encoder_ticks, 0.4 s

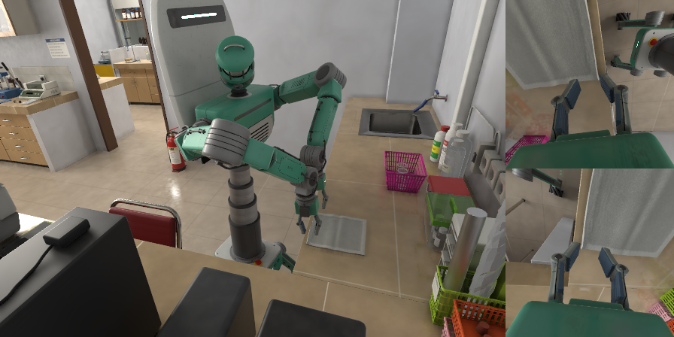R joints 117 32 43 119 -91 -50 -21, 442 -212 54, 11 2 -99, 97 20 11, 34. L joints 116 -11 51 98 -71 -49 15, 410 -56 55, 11 2 -99, -97 -20 -11, 34. Torso joints 305. Base. Camera 761 -1012 766, -49 73 -47, 85 53 -7
3376,2412,2536,3403,1009,1483,1809,34,3366,1928,2633,3159,1239,1492,2224,34,305,0,0,2048

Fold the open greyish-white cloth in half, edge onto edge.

3311,2390,2531,3352,1013,1493,1784,25,3298,1923,2609,3121,1226,1513,2208,25,306,0,0,2048
